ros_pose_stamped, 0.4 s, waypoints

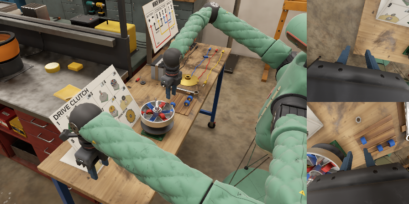R 608 151 109, 0 0 -100, -28 -96 0, 34. L 612 724 198, 0 0 -100, 0 -100 0, 46. Base. Camera 253 1045 807, 36 -70 -61, -90 -44 -2
right_pose: {position: {x: 0.6079, y: 0.1506, z: 0.1094}, orientation: {x: -0.990, y: 0.141, z: 0.000, w: 0.002}}
right_gripper: {position: 0.0339}
left_pose: {position: {x: 0.6117, y: 0.7236, z: 0.1981}, orientation: {x: 1.000, y: 0.001, z: 0.001, w: 0.001}}
left_gripper: {position: 0.0461}
base: {forward: 0.0000, left: 0.0000, turn_left: 0.000}

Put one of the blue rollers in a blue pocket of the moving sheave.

right_pose: {position: {x: 0.6049, y: 0.1245, z: 0.0874}, orientation: {x: -1.000, y: 0.013, z: 0.001, w: 0.002}}
left_pose: {position: {x: 0.6117, y: 0.7235, z: 0.1981}, orientation: {x: 1.000, y: 0.001, z: 0.001, w: 0.001}}
base: {forward: 0.0000, left: -0.0001, turn_left: 0.000}
